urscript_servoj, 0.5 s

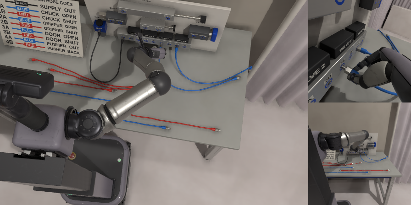R joints 100 57 43 98 37 70 -6, 540 -366 855, 58 -4 -82, -7 -100 0, 3, tips 16 28 105, 14 48 105, 5 38 52, -9 37 47. Torso joints 794. Base. Camera -178 -425 2281, 30 4 -95, 9 -100 -2
servoj([1.7467, 0.9879, 0.7475, 1.7184, 0.6380, 1.2138, -0.1019])
rq_move(247)
set_thumb([0.016, 0.028, 0.105])
set_index([0.014, 0.048, 0.105])
set_middle([0.005, 0.038, 0.052])
set_ring([-0.009, 0.037, 0.047])
set_torso([0.794])
set_base([0.000, 0.000, 0.0000])

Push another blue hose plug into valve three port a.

servoj([1.7572, 0.9740, 0.7515, 1.6877, 0.6773, 1.1951, -0.1537])
rq_move(255)
set_thumb([0.017, 0.044, 0.099])
set_index([0.016, 0.033, 0.099])
set_base([0.000, 0.000, 0.0002])
